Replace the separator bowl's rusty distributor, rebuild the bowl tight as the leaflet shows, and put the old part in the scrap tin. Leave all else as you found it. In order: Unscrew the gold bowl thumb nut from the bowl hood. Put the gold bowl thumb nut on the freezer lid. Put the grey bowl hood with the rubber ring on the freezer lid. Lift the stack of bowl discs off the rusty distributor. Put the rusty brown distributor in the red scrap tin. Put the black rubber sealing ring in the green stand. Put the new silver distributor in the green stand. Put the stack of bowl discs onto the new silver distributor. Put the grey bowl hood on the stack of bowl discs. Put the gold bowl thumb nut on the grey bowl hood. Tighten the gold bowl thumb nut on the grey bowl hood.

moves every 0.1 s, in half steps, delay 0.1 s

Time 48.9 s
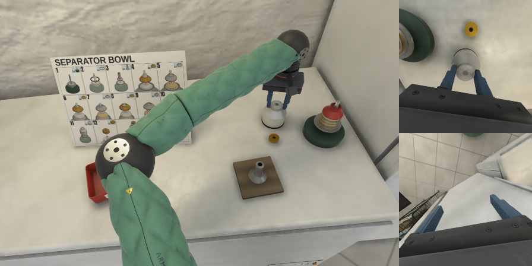C552 R673607311500600500403500524110e749605227 L553647389500600500403500524041e453600310

hold
hold
L504480502
L512454508
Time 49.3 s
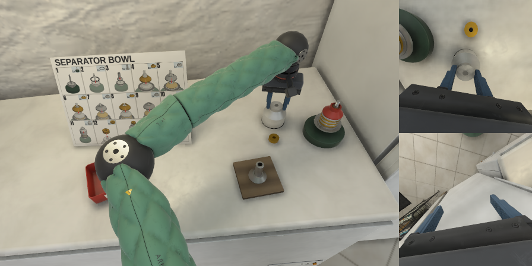C552 R673607311500600500403500524110e749605227 L553647389500600500403500524041e454600310

L532432522
L549434537e582472531
L565458549e599480535
L573482555e609494538
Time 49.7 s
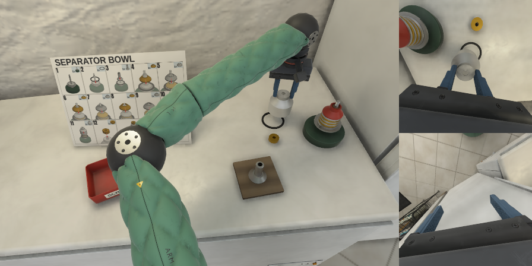C552 R673606311500600500403500524110e749605227 L560636394500600499403500524041e462595314

L567516553e602514534
L557540547e592526529
L534554529e562534521
L514550512e534534513
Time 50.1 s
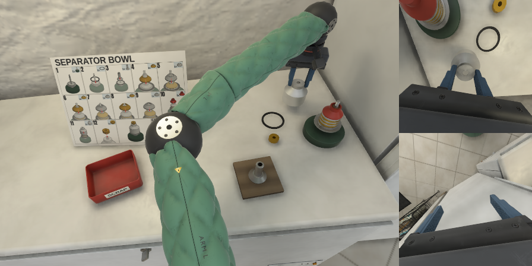C552 R673607311500600500403500524110e749605227 L575640406499600499403500524041e482596320

L500536502e518530508
L498524498500500500525e518524506
L498510496e520514506
hold
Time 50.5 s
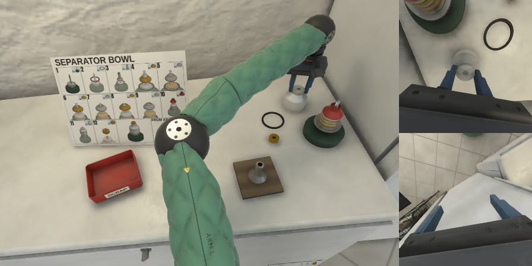C552 R673606311500600500403500524110e749605227 L576647407500600500403500524041e482599321

L500500498
hold
hold
hold
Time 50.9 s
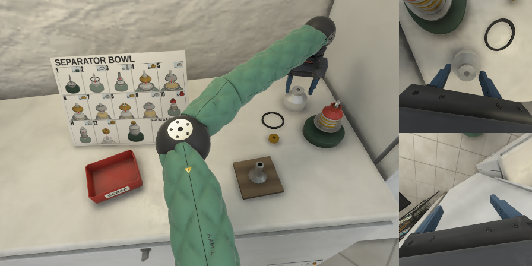C552 R673607311500600500403500524110e749605227 L576648407499600499403500524066e483599321

hold
hold
L498466496502500498504
L502434488
L510410470506498498500
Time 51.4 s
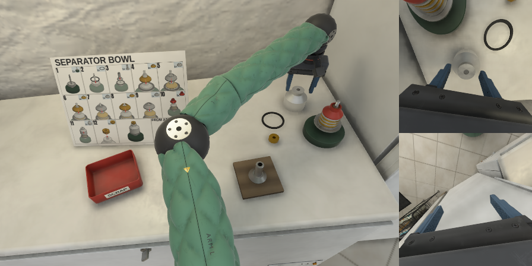C552 R673607311500600500403500524110e749605227 L576641406500600500403500524070e482597320

L519408452510494498506e498460492
L527414434514492496500
L531428420516490496505
L535438413518490496500
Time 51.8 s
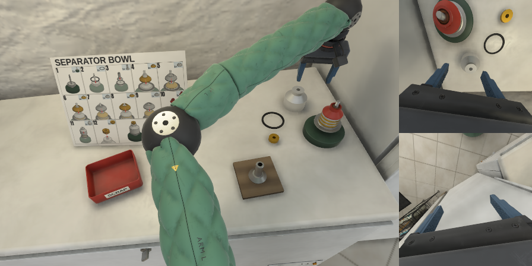C552 R673607311500600500403500524110e749605227 L581626395502600509402500519081e478589318

L535446415518490496505e490472490
L533462418518490498500
L529486428514492498500
L519518450508494498500
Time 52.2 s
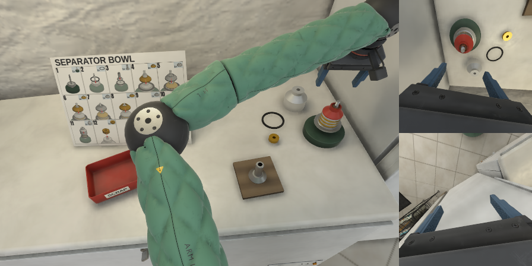C552 R673607311500600500403500524110e749605227 L590617376502597524401499511086e473582314

L506538476504498498500
L500530494
L498508498
hold
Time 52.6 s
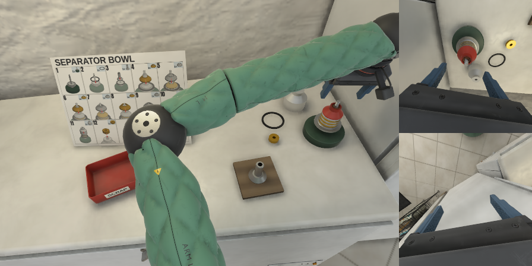C552 R673607311500600500403500524110e749605227 L591622374503597526401500510086e472584315

hold
L496524498e508514506
L496554498e506524508
L496574498
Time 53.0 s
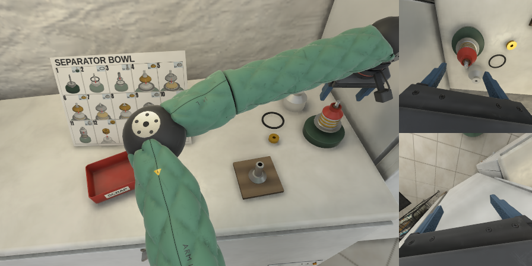C552 R673607311500600500403500524110e749605227 L591626373502597526401500510086e471585315

L498578498
L498574498
L498564498
L498540498
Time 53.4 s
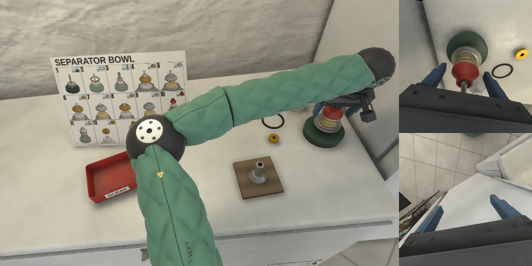C552 R673607311500600500403500524110e749605227 L591642373502597525401500510086e470592316

L498524498
L498508498e510504504
Le512500504
hold
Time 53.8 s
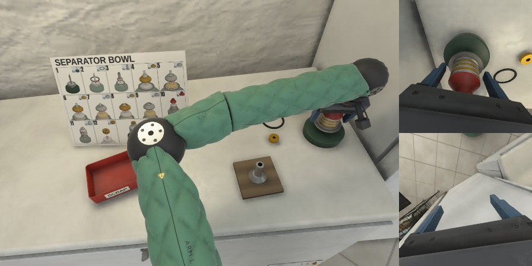C552 R673607311500600500403500524110e749605227 L591647373503597525401500510086e470595316

L498496498500498500460
L498496498500498500460
L498498498500500500460
L498498498500502500460
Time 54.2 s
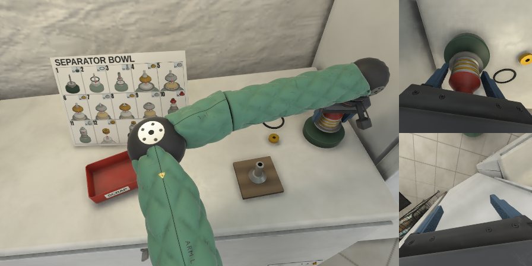C552 R673607311500600500403500524110e749605227 L591647373502597525400500509065e470594316

L498498498500500500460
L498498498500500500490
L498494498500500500490
L498478498500500500490
L498456500
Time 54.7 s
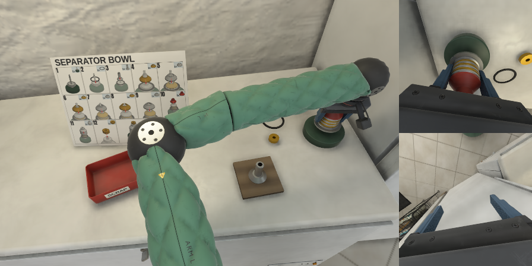C552 R673607311500600500403500524110e749605227 L591647373502597525400500510058e470594316

L498436498
L498426498
L496424498e512474498
L496428498e514472498
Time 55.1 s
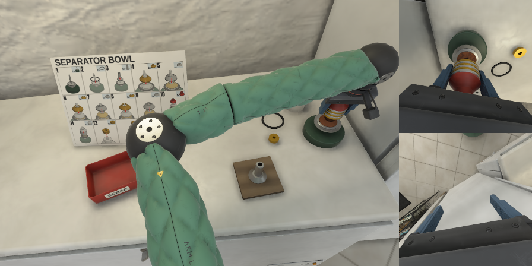C552 R673607311500600500403500524110e749605227 L591636373502597525400500510058e471590316

L498438498e516480500
L498450498e516486502
L498472500
hold
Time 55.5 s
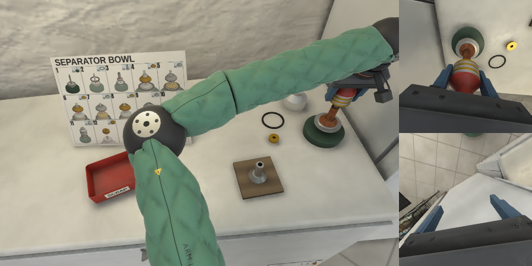C552 R673607311500600500403500524110e749605227 L591623373502597525400500510058e472584315

hold
hold
hold
L494472490500502500500
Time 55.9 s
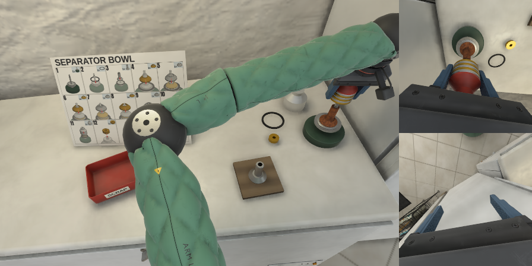C552 R673607311500600500403500524110e749605227 L591623373502597525400500510058e472584315

L490452480500504500500
L481470460500508500500
L471504442500514500500e462512489
L463534429500518498500e448522485
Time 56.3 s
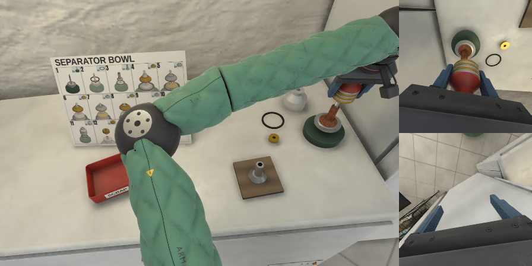C552 R673607311500600500403500524110e749605227 L588618368503597525401499514058e469582313

L461550423500518498500
L463562425500518500500
L467570432498516500500
L475584446498512500500
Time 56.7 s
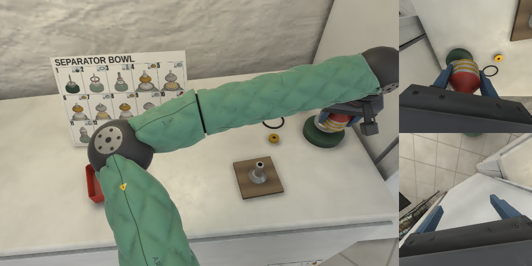C552 R673607311500600500403500524110e749605227 L581629352507596526404500527058e456587309

L483594462498508500500e480548500
L490598480500504500500e492544504
L496598490500502500500
L498582496
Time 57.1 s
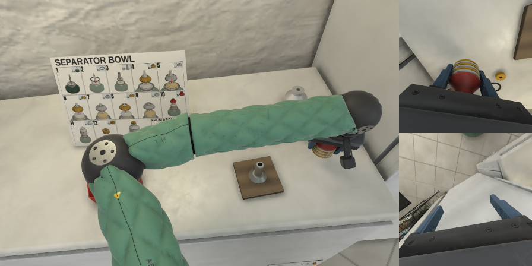C552 R673607311500600500403500524110e749605227 L578650346508597524405500532058e450596308

L498562498
L498536498
L498522498500500500528
L498508498
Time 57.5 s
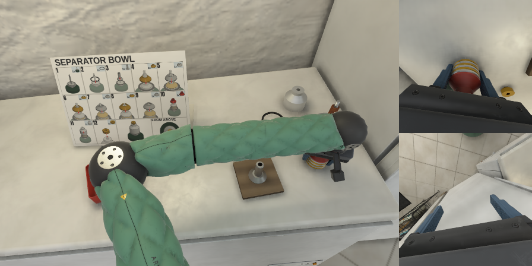C552 R673607311500600500403500524110e749605227 L578662346508597524405500532058e449603308

hold
hold
hold
hold
hold
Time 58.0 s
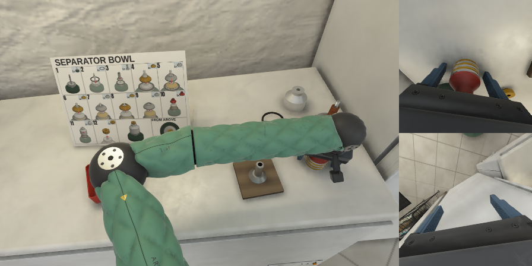C552 R673607311500600500403500524110e749605227 L578663345508597524405500532085e449604309

L500470500e506486502
L500440500e506472500
L500408502e510464500
L502398504498500500494e516462502
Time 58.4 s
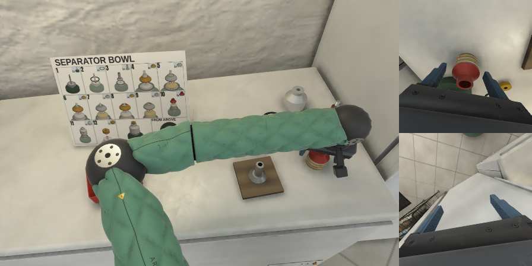C552 R673607311500600500403500524110e749606227 L578655346508597524405500532086e449600308

L510394516496498502500e530458508
L516402532492496504484e548462517
L523410550486496504500e562466523
L529418560482494506490
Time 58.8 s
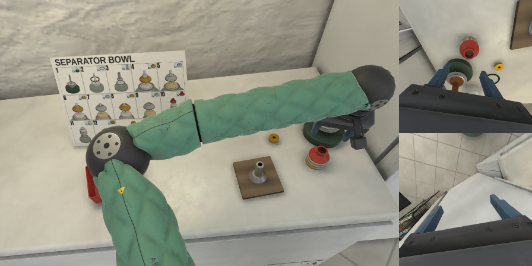C552 R673607311500600500403500524110e749605227 L581632353506598518405500530070e457589310

L531428564482494506500
L531432564484494506491
L529452562484492504500
L525476554486494504500e578494523
